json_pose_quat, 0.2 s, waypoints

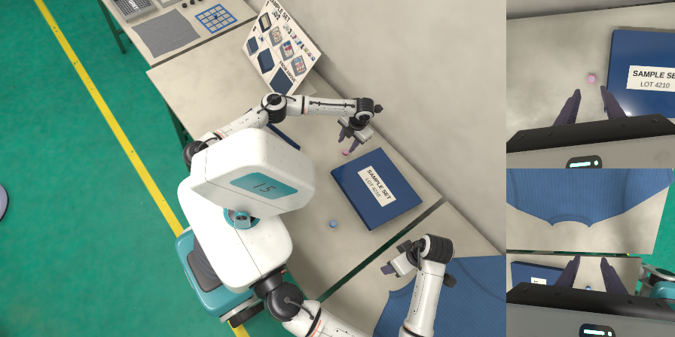R 420 -328 189, 1 0 -100, -100 3 -1, 50. L 626 126 93, 8 2 -100, 14 -99 -1, 49. Base. Camera -50 -234 1214, 23 37 -90, 86 -51 1
{"right": {"position": [0.420, -0.328, 0.189], "rotation": [0.001, -0.695, 0.719, -0.003], "gripper": 0.050}, "left": {"position": [0.626, 0.126, 0.093], "rotation": [0.005, -0.997, -0.070, -0.038], "gripper": 0.049}, "base": [0.000, 0.000, 0.000]}

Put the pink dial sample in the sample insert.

{"left": {"position": [0.638, 0.124, 0.073], "rotation": [0.003, -0.996, -0.071, -0.046], "gripper": 0.046}}
